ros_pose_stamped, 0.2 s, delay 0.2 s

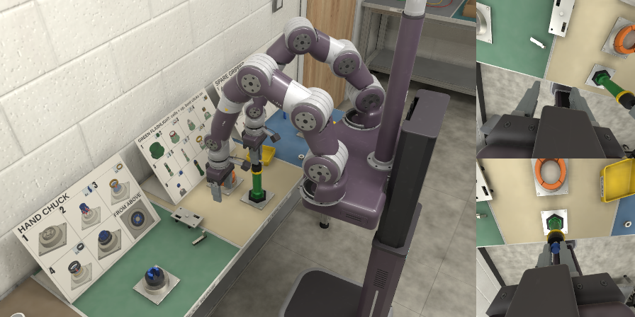R 367 11 201, -1 -1 -100, 0 -100 1, 19. L 388 214 207, -1 -1 -100, 0 -100 1, 60. Base. Camera -197 1077 1221, 39 -66 -64, -88 -48 -5
right_pose: {position: {x: 0.3674, y: 0.0108, z: 0.2015}, orientation: {x: 1.000, y: -0.001, z: -0.007, w: 0.004}}
right_gripper: {position: 0.0189}
left_pose: {position: {x: 0.3883, y: 0.2140, z: 0.2070}, orientation: {x: 1.000, y: 0.001, z: -0.003, w: 0.003}}
left_gripper: {position: 0.0599}
base: {forward: 0.0000, left: 0.0000, turn_left: 0.000}

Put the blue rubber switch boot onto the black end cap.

right_pose: {position: {x: 0.3670, y: 0.0104, z: 0.1953}, orientation: {x: 0.999, y: -0.049, z: -0.004, w: 0.002}}
right_gripper: {position: 0.0078}
left_pose: {position: {x: 0.3883, y: 0.2141, z: 0.2070}, orientation: {x: 1.000, y: 0.000, z: -0.003, w: 0.003}}
base: {forward: 0.0001, left: 0.0002, turn_left: 0.000}
